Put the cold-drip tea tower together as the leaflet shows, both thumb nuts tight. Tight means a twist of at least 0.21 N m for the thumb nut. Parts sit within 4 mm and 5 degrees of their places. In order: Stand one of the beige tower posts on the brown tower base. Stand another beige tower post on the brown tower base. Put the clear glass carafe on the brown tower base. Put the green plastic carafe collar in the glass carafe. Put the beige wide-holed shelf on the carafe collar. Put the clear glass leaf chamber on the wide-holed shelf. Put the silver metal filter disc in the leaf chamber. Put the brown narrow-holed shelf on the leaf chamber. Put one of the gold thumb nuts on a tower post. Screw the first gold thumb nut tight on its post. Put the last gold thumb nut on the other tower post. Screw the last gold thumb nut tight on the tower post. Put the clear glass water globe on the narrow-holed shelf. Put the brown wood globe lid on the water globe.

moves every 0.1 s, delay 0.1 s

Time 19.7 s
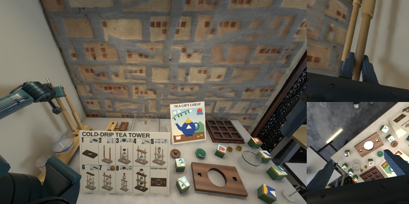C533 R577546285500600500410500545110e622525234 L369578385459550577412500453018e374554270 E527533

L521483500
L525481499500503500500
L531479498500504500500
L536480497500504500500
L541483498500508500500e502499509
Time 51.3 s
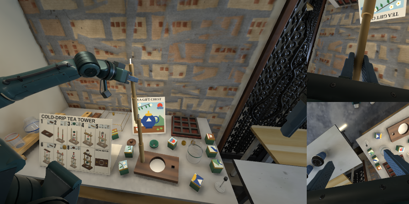C533 R577546285500600500410500545110e622525234 L478553378554550568422500562018e385541301 E527533

L544500486500512500500
L545499486500512500500
L544499487500512500500e521490521
L543500486500512500500
L540499482500512500500
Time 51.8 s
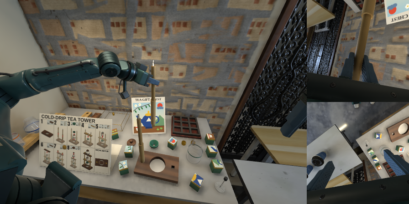C533 R577546285500600500410500545110e622525234 L503553371568550553438500579018e395537313 E527533

L537500476500513500500
L532501469500512500500
L526501463500510500500
L520501460500509499500
L517502458500510500500e505496503
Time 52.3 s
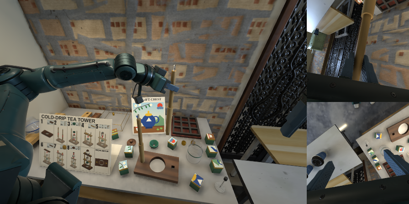C533 R577546285500600500410500545110e622525234 L521554355578550538456500590018e404535320 E527533

L516507460500510500500e507497504
L516514464500509500500e507503506
L510526476500506500500e505507504
L504537487
L501540494
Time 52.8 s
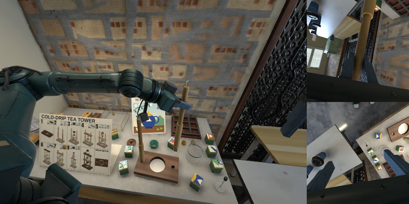C533 R578546285500600500410500545110e622524234 L528562337583550526470500595018e408535323 E527533

L499539497
L498535499
L499529500
L500524501
L501519501
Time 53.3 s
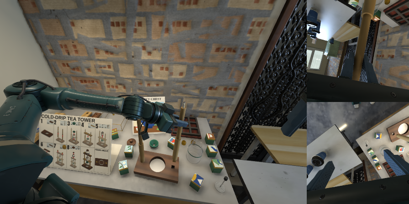C533 R577545285500600500410500545110e622524234 L528581336583550526470500595018e408545323 E527533

L501517500
L501516499
L500515500
L499514500
L499511500
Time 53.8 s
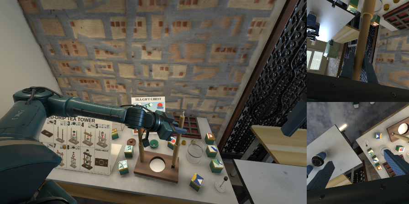C533 R577545285500600500410500545110e622524234 L529591336583550526470500595018e409550324 E527533

L500508500
hold
L500501499
hold
hold
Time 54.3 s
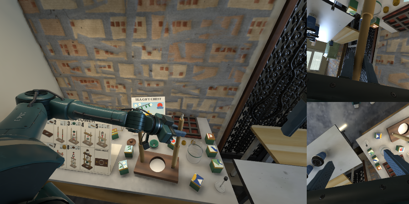C533 R577545285500600500410500545110e622524234 L529594336583550526470500595018e409553323 E527533

hold
hold
L500500501
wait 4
L499500500
L499501499
L499501499
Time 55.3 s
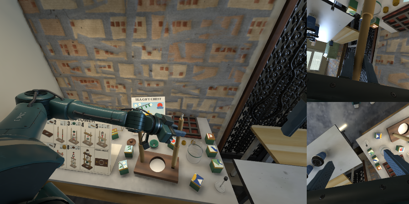C533 R577545285500600500410500545110e622524234 L528594336583550526470500595018e409552323 E527533

L499501499
L499501500
L500502500
hold
L500502500
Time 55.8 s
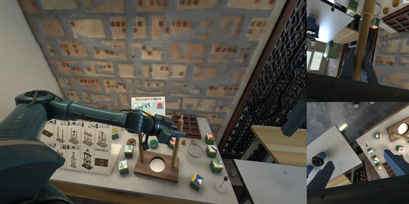C533 R577545285500600500410500545110e622524234 L528595336583550526470500595018e409553323 E527533

L500502500
L500502500
L500502500
hold
hold
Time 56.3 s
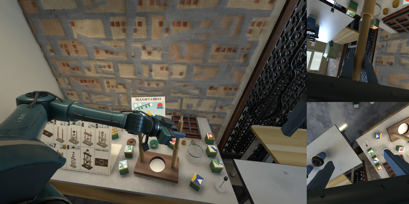C533 R577545285500600500410500545110e622524234 L528596336583550526470500595018e409554323 E527533

hold
L499502500
L499504500
L499505500
L500505500
L500505500
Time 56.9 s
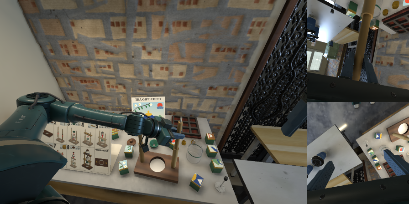C533 R577545285500600500410500545110e622524234 L528598336583550526470500595018e409555323 E527533

L500504500
L500504500
L500504500
L500503500
L500502500
